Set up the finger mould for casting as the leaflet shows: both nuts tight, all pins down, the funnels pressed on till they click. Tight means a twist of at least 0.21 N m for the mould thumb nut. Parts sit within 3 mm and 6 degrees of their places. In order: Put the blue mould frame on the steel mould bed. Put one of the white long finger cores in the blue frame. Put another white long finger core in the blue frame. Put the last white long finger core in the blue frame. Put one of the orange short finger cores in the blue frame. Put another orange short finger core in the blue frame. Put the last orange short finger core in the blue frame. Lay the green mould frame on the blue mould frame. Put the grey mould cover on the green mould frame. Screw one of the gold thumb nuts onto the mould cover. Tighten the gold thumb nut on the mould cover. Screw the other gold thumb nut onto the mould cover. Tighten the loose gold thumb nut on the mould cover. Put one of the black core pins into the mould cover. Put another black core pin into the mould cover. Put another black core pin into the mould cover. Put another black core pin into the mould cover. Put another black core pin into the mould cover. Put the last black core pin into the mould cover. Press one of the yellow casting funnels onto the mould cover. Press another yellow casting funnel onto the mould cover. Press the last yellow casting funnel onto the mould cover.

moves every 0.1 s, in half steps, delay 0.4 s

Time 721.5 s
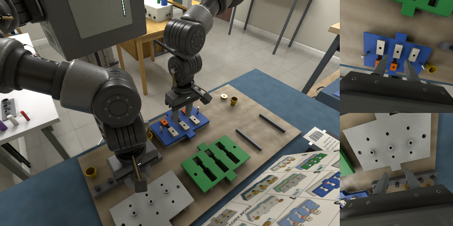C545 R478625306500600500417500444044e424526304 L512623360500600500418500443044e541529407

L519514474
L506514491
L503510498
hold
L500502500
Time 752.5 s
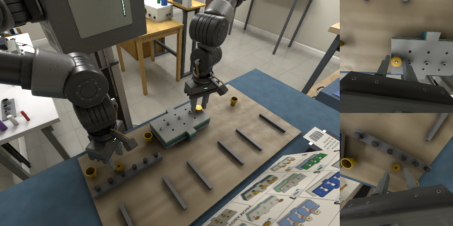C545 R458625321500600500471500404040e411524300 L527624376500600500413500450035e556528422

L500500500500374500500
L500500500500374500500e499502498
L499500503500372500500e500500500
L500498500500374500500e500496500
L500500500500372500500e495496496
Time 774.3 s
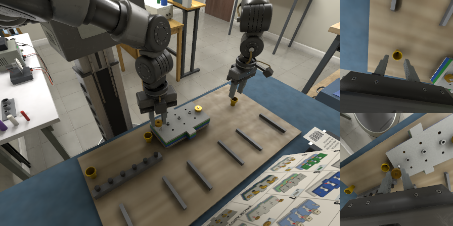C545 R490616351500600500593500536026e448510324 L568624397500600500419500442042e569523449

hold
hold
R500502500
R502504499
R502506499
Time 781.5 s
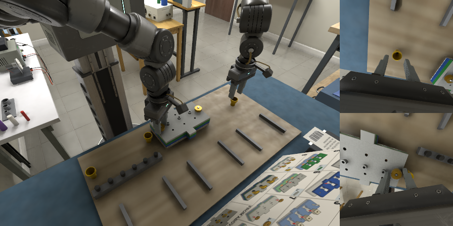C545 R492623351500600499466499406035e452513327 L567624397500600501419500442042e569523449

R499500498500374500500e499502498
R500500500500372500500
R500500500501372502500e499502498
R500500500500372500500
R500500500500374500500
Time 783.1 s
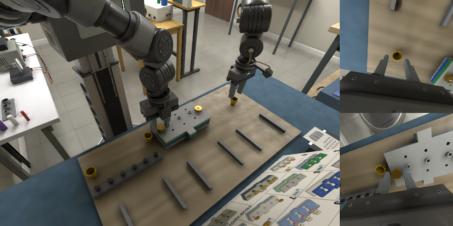C545 R492623351500600500587500550035e452510329 L567624397500600501419500442042e569523449

R500500500500602500500
R500500500500618500500
R500500500500624500500e493522485
R500500500500626500500
R500500500500626500500
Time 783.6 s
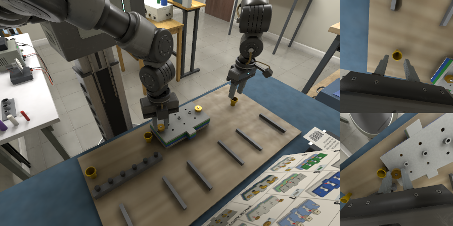C545 R492623351500600500598500518025e452511328 L567624397500600501419500442042e569523449

R500500500500628500500
R500500500500626500500
R500500500500626500500e492520486
R500500500500628500500
R500500500500628500500
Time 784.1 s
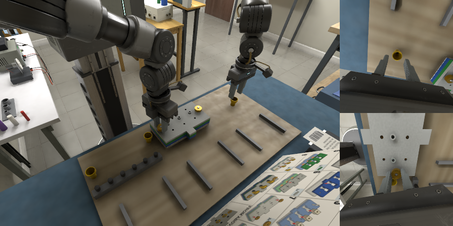C545 R492623351500600500566500425025e450517324 L567624397500600501419500442042e569523449

R500500500499626498500
R500500500499624498500
R500500500500626500500e495522491
R500500500500628500500
R500500500500626500500e498512497
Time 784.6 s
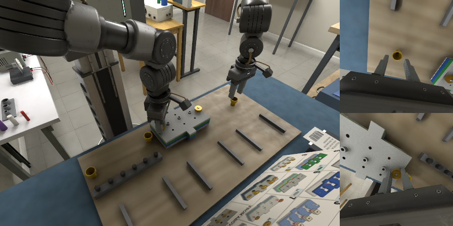C545 R492623352500600500468500405025e448523321 L567624397500600501419500442042e569523449

R500500500500628500500e499502498
R500500500500628500500
R500500500500628500500e500496500
R500500500500626500500e500496500
R500500500500626500500
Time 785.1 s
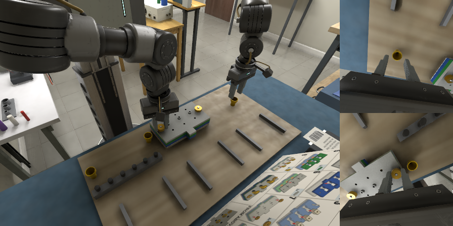C545 R492623352500600500402500480025e447529319 L567624397500600501419500442042e569523449

R500500500500626500500e501498502
R500500500500628500500
R500500500500626500500e500504500
R500500500500618500500e501496502
R500500500500602500500
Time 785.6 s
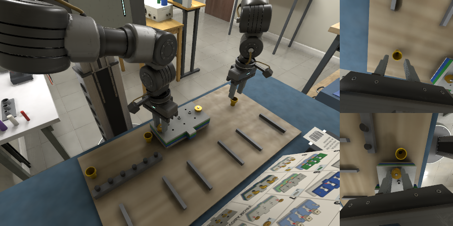C545 R492623352500600500434500575025e447529319 L567624397500600501419500442042e569523449

R500500500500574500500
R500500500500538500500
hold
hold
hold
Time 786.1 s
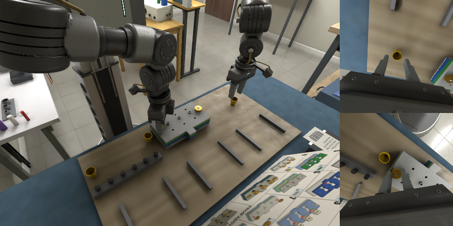C545 R492623351500600500523500597025e447529319 L567624397500600501419500442042e569523449

R500500500500472500515e501488502
R500500500500442500509
R500500500500408500500
R500500500500388500500e504476507
R498500501500376500500
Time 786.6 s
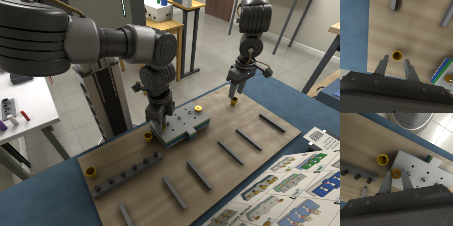C545 R492623351500600500532500595025e447530319 L567624397500600501419500442042e569523449

R500500500500374500500
R498500501500374500500e507474512
R499500498500374500500
R500498500500374500500
R500500500500372500500e510474517
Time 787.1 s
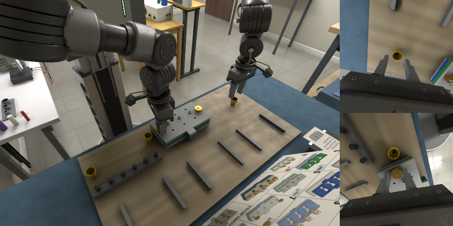C545 R492624351500600500452500588034e448525320 L567624397500600501419500442042e569523449

R500498500500372500500
R500500500499372498500
R500498500500374500500e508472516
R498500501500374500500
R500498500500372500500e503484510
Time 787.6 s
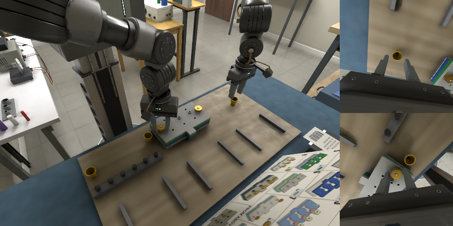C545 R492624351500600500400500502034e450519323 L567624397500600501419500442042e569523449

R498500501500372500500
R500500500500374500500e498502497
R499500498500374500500
R500500500500374500500e498504497
R499500498500374500500e500502500
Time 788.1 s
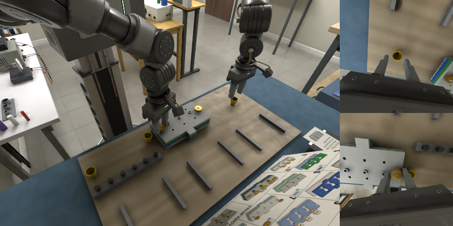C545 R492624352500600500449500414034e451514327 L567624397500600501419500442042e569523449

R499500503500374500500
R500500500500374500500e499500498
R500500500500372500500
R500500500501374502500e496506493
R500498500500374500500
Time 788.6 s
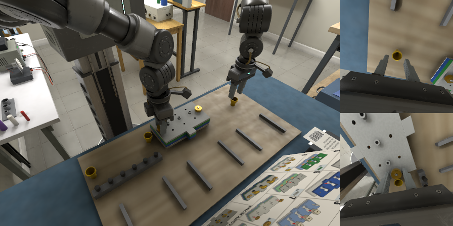C545 R492624351500600500549500413034e451514327 L567624397500600501419500442042e569523449

R500500500500376500500
R500500500500388500500
R498500501500408500500
R500498500500444500500
hold
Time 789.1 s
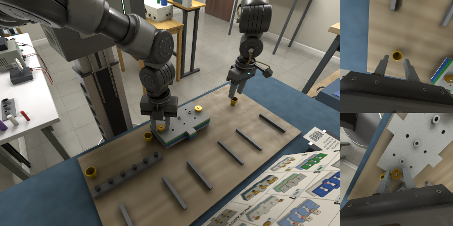C545 R492624351500600500600500499034e451513327 L567624397500600501419500442042e569523449

hold
hold
R498500501500528500466
R498500501500560500500
R500500500500592500500
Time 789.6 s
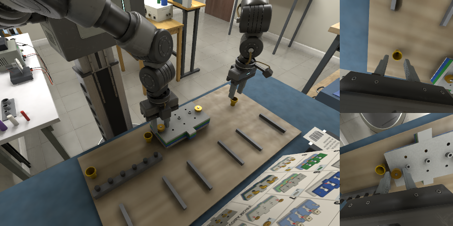C545 R492623351500600500586500550034e452510329 L567624397500600501419500442042e569523449

R500500500500612500500
R500500500500622500500
R500500500500626500500e492524484
R500500500500628500500
R500500500500628500500
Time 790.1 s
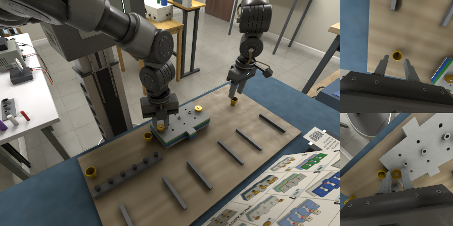C545 R492623352500600500599500510026e452512328 L567624397500600501419500442042e569523449

R500500500500626500500
R500500500500626500500e492522486
R500500500500626500500
R500500500499628498500
R500500500499628498500
